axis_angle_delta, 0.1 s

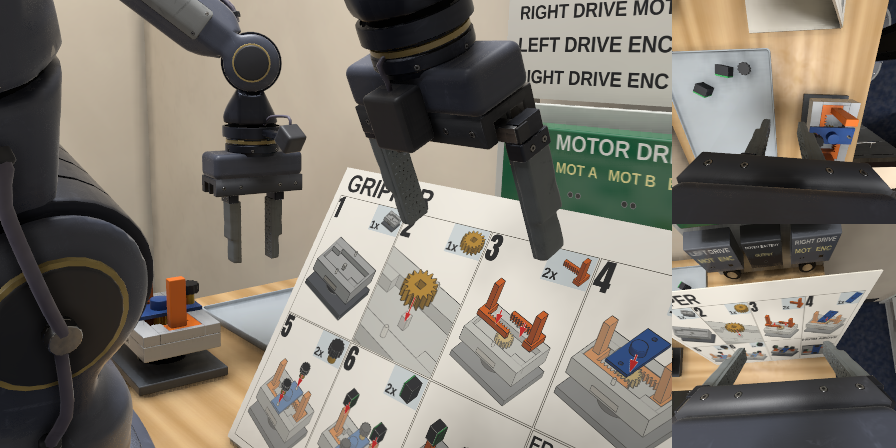R 352 -240 272, 42 0 -91, -1 -100 0, 110. L 438 179 147, 0 0 -100, -99 14 0, 38. Base. Camera -29 -571 379, 61 76 -22, 79 -62 1

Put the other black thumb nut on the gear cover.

right position: 0.0 0.0 0.0
left position: 1.2 -1.0 -0.3; rotation: -0.04 -0.02 1.00 10.0
base: 0.0 0.0 0.0
